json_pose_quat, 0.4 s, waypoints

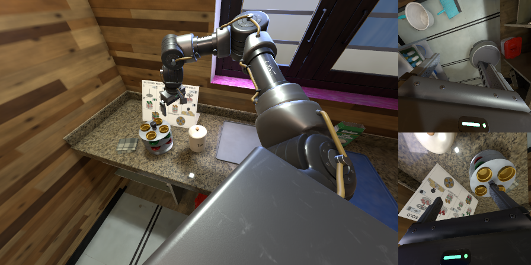R 610 -342 289, 29 -4 -96, -10 99 -8, 110. L 337 459 342, 0 0 -100, 0 -100 0, 110. Base. Head -43 47. Camera 108 -54 701, 50 -47 -73, -68 -73 0
{"right": {"position": [0.610, -0.342, 0.289], "rotation": [0.143, -0.057, 0.988, -0.031], "gripper": 0.110}, "left": {"position": [0.337, 0.459, 0.342], "rotation": [0.001, 1.000, 0.000, 0.000], "gripper": 0.110}, "base": [0.000, 0.000, 0.000], "head": [-0.752, 0.819]}

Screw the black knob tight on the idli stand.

{"right": {"position": [0.603, -0.346, 0.289], "rotation": [0.143, -0.058, 0.988, -0.031]}, "left": {"position": [0.337, 0.459, 0.341], "rotation": [0.000, 1.000, 0.000, 0.000]}, "head": [-0.750, 0.820]}
